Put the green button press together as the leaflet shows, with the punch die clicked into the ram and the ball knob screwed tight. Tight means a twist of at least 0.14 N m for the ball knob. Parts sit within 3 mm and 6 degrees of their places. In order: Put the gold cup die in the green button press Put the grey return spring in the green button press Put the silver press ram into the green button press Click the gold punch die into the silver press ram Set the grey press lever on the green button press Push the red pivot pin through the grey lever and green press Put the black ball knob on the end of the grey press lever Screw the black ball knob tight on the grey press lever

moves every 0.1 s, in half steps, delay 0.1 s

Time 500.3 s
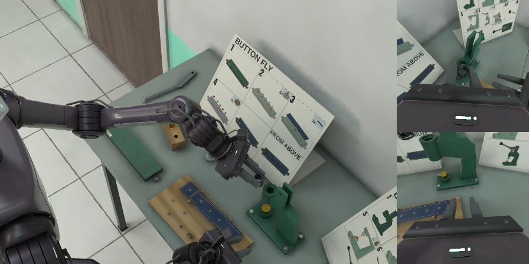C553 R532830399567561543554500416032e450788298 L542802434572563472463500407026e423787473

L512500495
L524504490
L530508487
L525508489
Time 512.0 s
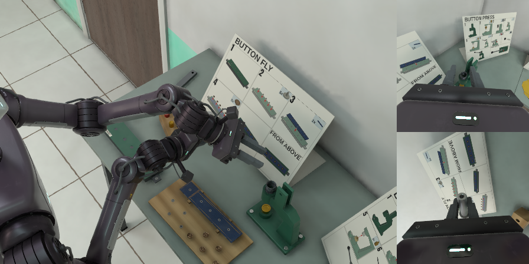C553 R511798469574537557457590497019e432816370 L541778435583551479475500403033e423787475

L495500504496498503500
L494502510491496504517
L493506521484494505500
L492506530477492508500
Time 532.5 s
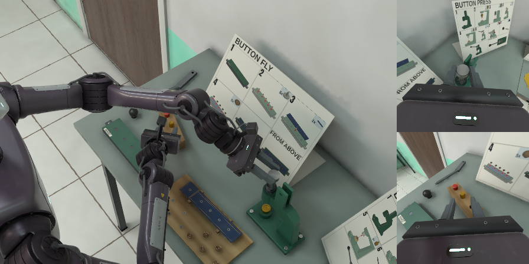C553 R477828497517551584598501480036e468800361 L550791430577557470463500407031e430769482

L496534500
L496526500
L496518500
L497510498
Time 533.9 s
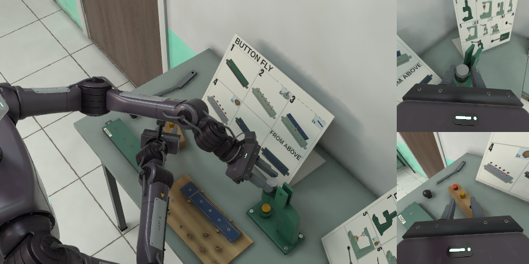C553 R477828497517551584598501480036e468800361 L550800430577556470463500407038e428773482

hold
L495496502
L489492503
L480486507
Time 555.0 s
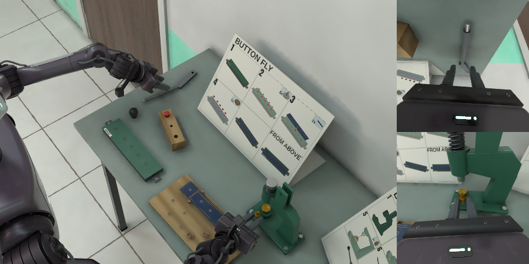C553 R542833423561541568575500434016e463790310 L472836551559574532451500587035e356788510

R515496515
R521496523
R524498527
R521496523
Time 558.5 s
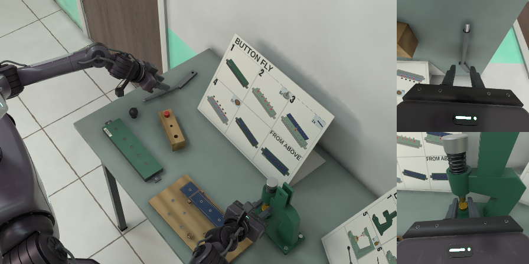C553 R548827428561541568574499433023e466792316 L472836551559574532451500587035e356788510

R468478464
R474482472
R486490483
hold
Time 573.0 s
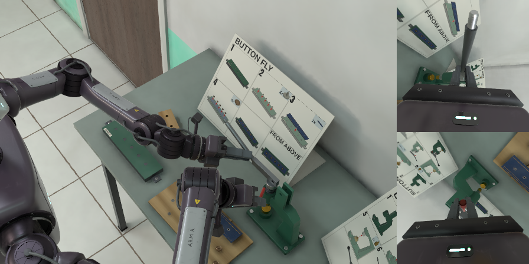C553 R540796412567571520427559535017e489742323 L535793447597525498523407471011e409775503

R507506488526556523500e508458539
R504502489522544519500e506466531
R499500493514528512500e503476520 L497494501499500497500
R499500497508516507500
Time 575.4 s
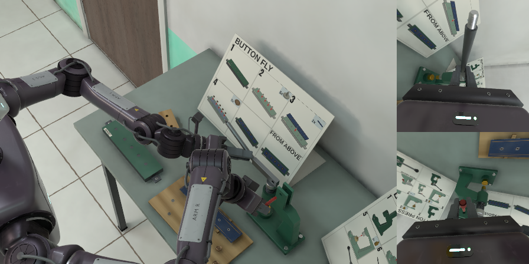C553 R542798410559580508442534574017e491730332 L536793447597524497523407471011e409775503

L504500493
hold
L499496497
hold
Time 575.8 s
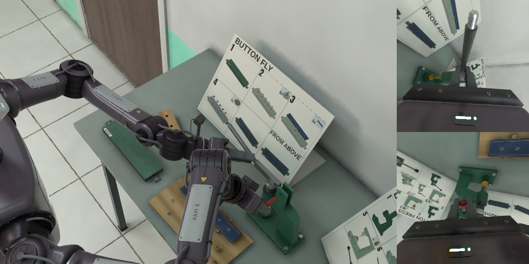C553 R542798410559580508442534574017e491730332 L537793446597525497523407471011e411776502

L499498497500498500500
L499498497
L499496497
L499496497
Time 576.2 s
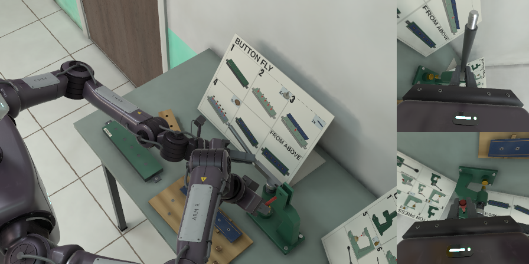C553 R542798410559580508442534574017e491730332 L537794445597526498524407471011e412776501

L501496494
L502496492
L504496489
L508496486
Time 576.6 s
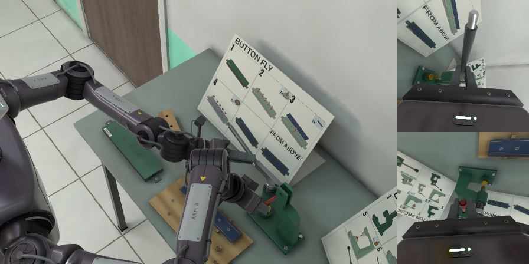C553 R542797410559580508442534574017e491730332 L537794445597526499524407471011e412776500

L498498499
L497496496
hold
L495496497
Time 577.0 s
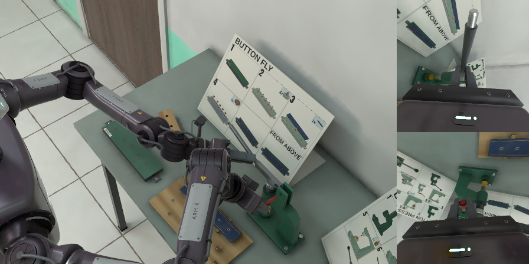C553 R542798410559580508443534574017e491730332 L538794445597525498524407471011e412776500

hold
L495496502
hold
L497496496
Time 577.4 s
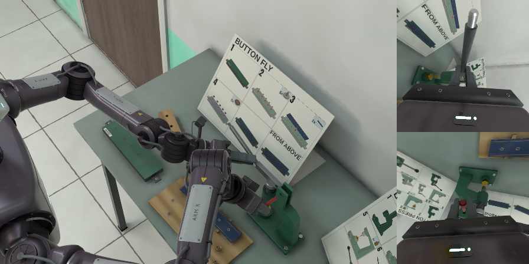C553 R542798410559580508443534574017e491730332 L538794445597525498524407471011e412776500

L498496495499502497500
L499496493
L500496491
L503496490
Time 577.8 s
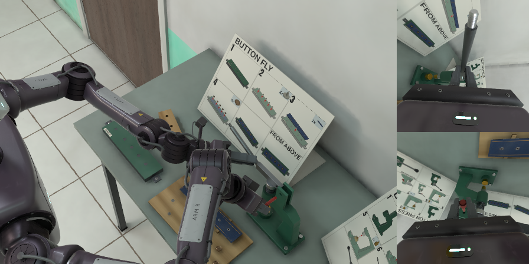C553 R542798410559580508442534574017e491730332 L538794444597525498523407471011e413776499

L503496490
L503496490
L503496490
L502498492
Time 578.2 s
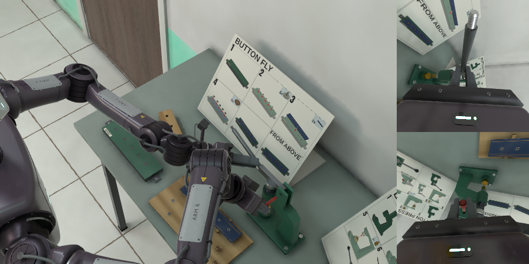C553 R542798410559580508442534574017e491730332 L540794442597525498523407471011e414776498

L500498491
L499498493
hold
hold
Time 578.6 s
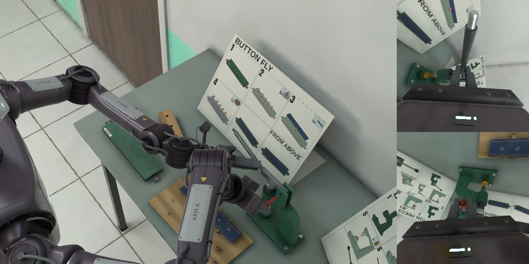C553 R542798410559580508442534574017e491730332 L541794440597525498523407471011e416776497

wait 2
L497496498
R499498502
R501498503e500490512 L498496499
R504498505499500502500e500484516 L498496499
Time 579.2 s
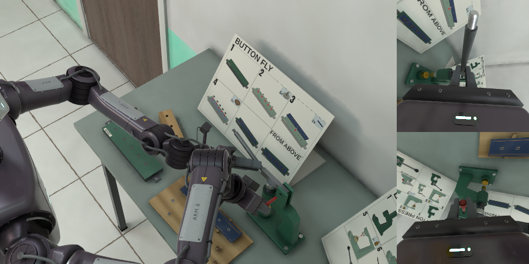C553 R542798410559580508443534574017e491730332 L541794440597525498523407471011e416776496

R506496506e501490514 L498496499
R504496505e502496513
R504498505
R505498507
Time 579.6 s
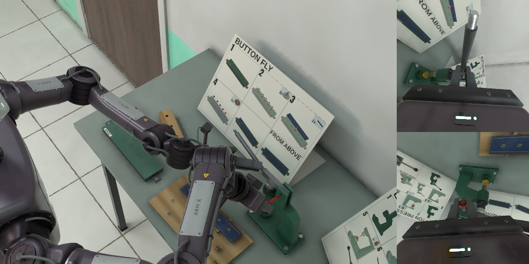C553 R544797411558581508442534574017e491727334 L542794439597525497523407471011e416776496

R505498507
R505496507
R503498506
R505500507
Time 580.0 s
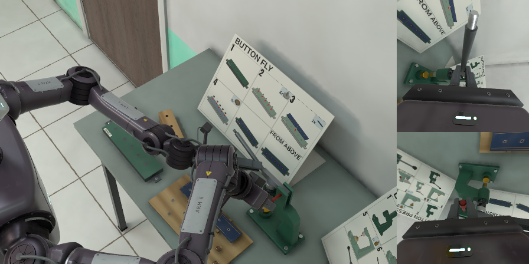C553 R546797413558581508442534574017e491727336 L541794439597525498523407471011e416776496

R505498507
R505498507
R505498507
R503498506
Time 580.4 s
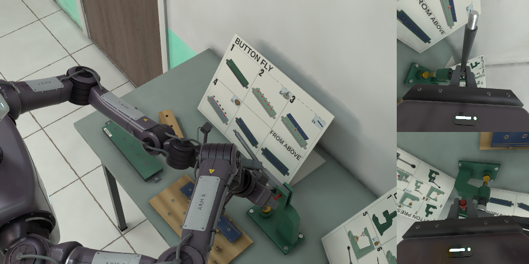C553 R548798414558581508442534574017e491727338 L541794439597525498523407471011e416776496

R503498506
R505498507
R505498507
R505498507
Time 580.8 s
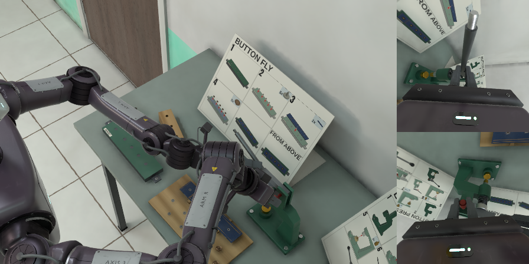C553 R550798416558581508442534574017e492728339 L541794439597525498523407471011e416776496

R505498507
R506498506
R504498505
R502498505
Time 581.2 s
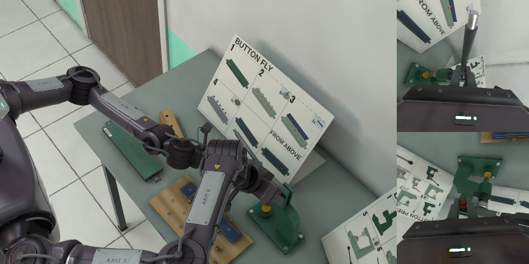C553 R552798417558581508442534574017e492728341 L541794439597525497523407471011e416776496

R500498504
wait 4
L495498502
hold
hold
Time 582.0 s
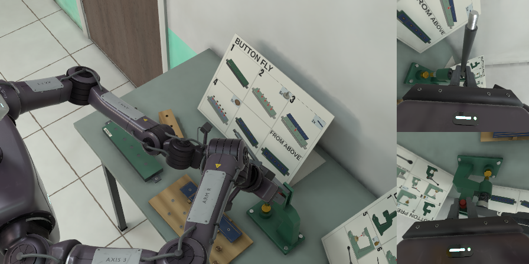C553 R552798417558581508442534574017e492728342 L541794440597525498523407471011e416776496

R499498502500500500515 L497498501500502500519
R499498502500500500510
hold
hold
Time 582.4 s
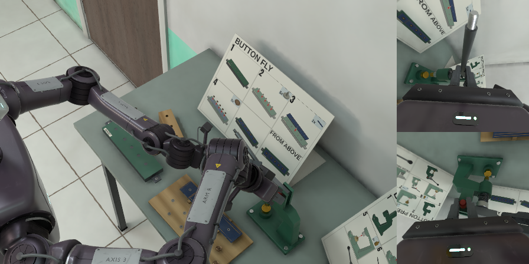C553 R552798417558581508442534574017e492728342 L541794440597525497523407471011e416776496

hold
L496500503
hold
R498492499 L493500501
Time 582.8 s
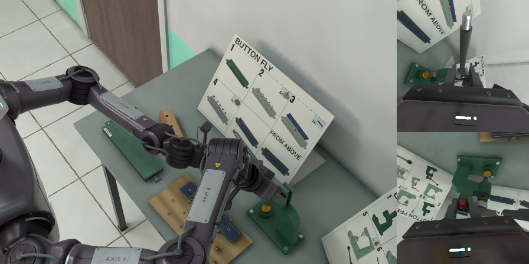C553 R552798418558581508442534574026e492728342 L541794440597525497523407471030e416776496

R494486499 L484496500
R481472497 L468490500
R468458496e493470501 L450484500
R463450498e487454502 L442484502
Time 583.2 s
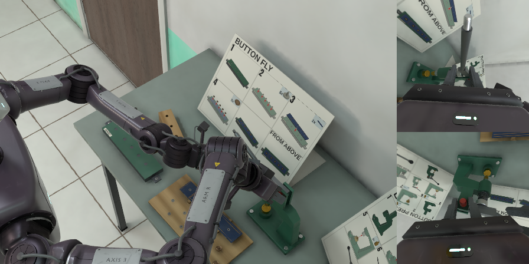C553 R551795417558581508442534574027e492727341 L538793440597525497523407471030e414776498

R463452498e486456504 L444484501
R474468497e490470506 L462490502
R488484498e493480508 L481496501
L494498499
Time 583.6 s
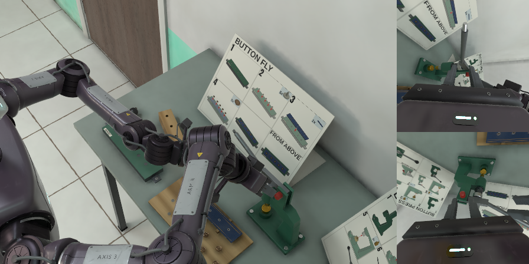C553 R544785417558581508442534574027e488717340 L527790440597525497523407471030e408776504

hold
hold
hold
hold
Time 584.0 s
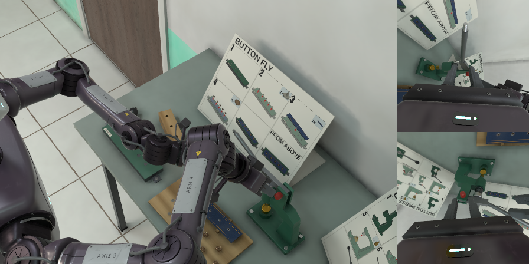C553 R544785417558581508442534574027e488716340 L527790440597525497523407471030e408776504

hold
L490504510501500503500
L479510521502500508522
L463518539502502517500
L448526553501502523500
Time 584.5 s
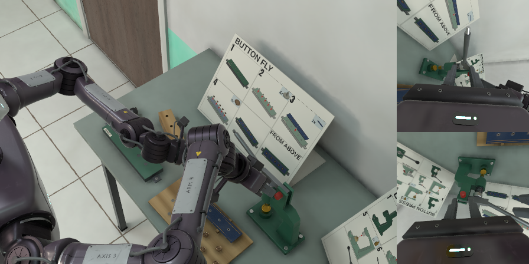C553 R544785417558581508442534574027e488716340 L525791442596528497525408470030e405776505

L435534567502502529500e444492535
L429540575502504533500e445484533
L425540577503504536500e451478530
L426542576503504536500e458472527
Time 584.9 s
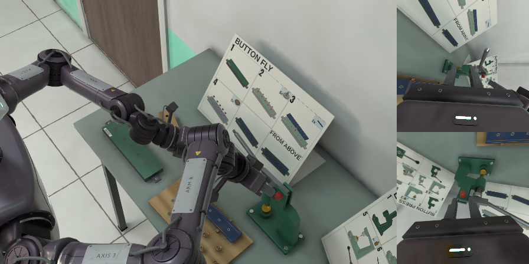C553 R544785417558581508442534574027e488716340 L512799456588547496543416468030e393775513

L426540576503504536500e462472523
L425538577503504536500e464472519
L425538577503502536500
L423538576505502537500
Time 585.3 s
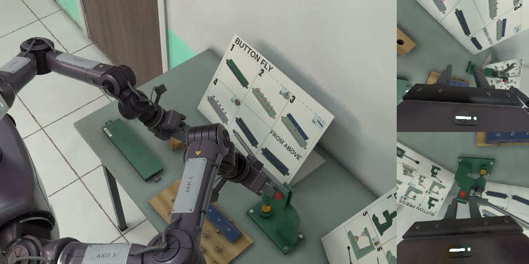C553 R544785417558581508442534574027e488716340 L494809475570571495565433464052e380767520

L423538576505504537500
L425538577503504536500
L423538576503504536500
L423536576503504536500
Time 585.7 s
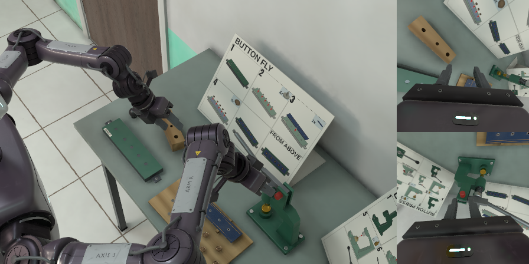C553 R544785417558581508442534574027e488716340 L479817490552585496578451460052e375764522

L423534576503504536500e493468508
L423534574503502536500e497452510
L424534575504502534500e502452508
L425532573504504534500e509460505
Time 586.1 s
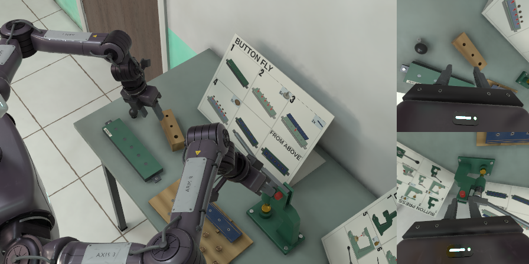C553 R544785417558581508442534574027e488716340 L463825507527596497587474458052e372757524

L433526563504504530500e517468502
L447520551503502524500e518472501
L463514534502500517500e516480500
L479508518502500508500e512492500
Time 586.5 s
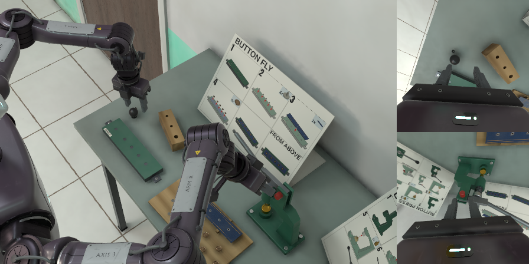C553 R543785417558581508442534574027e488717340 L448832523503600498589496455052e373748524

L489502508502502505500e514494499
L494500503e510492499
Le507494499
hold
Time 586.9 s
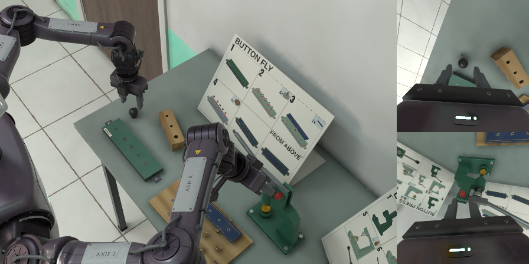C553 R543785417558581508442534574027e488716340 L446832525500600499589499454052e374746524

hold
hold
hold
hold
hold
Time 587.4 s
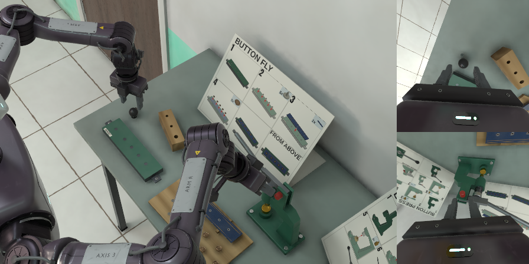C553 R543785417558581508442534574027e488717340 L446833525500600499589499454052e374746524

L500498496
hold
L500498496
hold
hold
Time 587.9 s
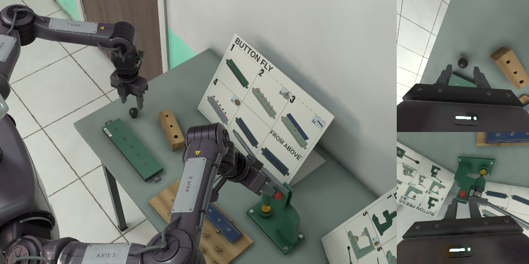C553 R543785417558581508442534574027e488717340 L446833525500600499589499454052e374746524

hold
L497508496e511496501
L497518496e513492501
L500530496503498499500e516498500
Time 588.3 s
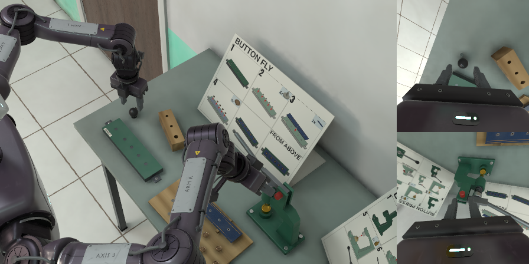C553 R543785417558581508442534574027e488717340 L446835524500600499589500454052e375745524

L498542495
L497542496
L497534498
L499522497
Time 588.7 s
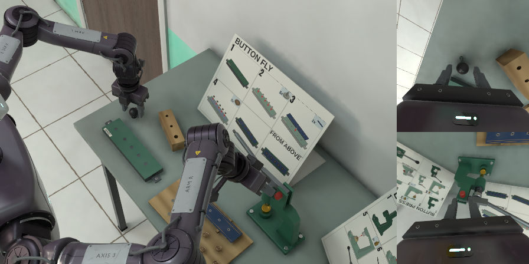C553 R544785417558581508442534574027e488717340 L446844524500600500589500455052e377748524

R497498496 L499510497
L499502497
hold
hold
